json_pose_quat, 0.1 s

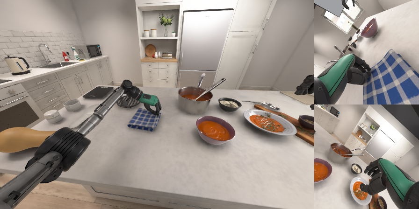R 466 -393 250, 41 8 -91, 90 14 42, 35, tips 15 22 125, 21 72 126, 4 73 125, -12 73 122, -28 74 109. L 634 84 32, 17 -24 -96, 7 97 -23, 0, tips 18 -46 122, 24 -58 127, 4 -48 122, -12 -49 121, -28 -51 109. Camera 150 11 403, 84 11 -53, 12 -99 -2
{"right": {"position": [0.466, -0.393, 0.250], "rotation": [0.136, 0.632, 0.744, 0.168], "gripper": 0.035, "thumb": [0.015, 0.022, 0.125], "index": [0.021, 0.072, 0.126], "middle": [0.004, 0.073, 0.125], "ring": [-0.012, 0.073, 0.122], "little": [-0.028, 0.074, 0.109]}, "left": {"position": [0.634, 0.084, 0.032], "rotation": [0.088, 0.026, 0.988, -0.121], "gripper": 0.000, "thumb": [0.018, -0.046, 0.122], "index": [0.024, -0.058, 0.127], "middle": [0.004, -0.048, 0.122], "ring": [-0.012, -0.049, 0.121], "little": [-0.028, -0.051, 0.109]}}

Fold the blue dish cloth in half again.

{"right": {"index": [0.021, 0.072, 0.125], "little": [-0.028, 0.075, 0.109]}, "left": {"position": [0.630, 0.075, 0.032], "rotation": [0.088, 0.026, 0.988, -0.122], "gripper": 0.013, "thumb": [0.015, -0.028, 0.123], "index": [0.022, -0.068, 0.126], "middle": [0.004, -0.071, 0.125], "ring": [-0.013, -0.073, 0.123], "little": [-0.030, -0.071, 0.110]}}
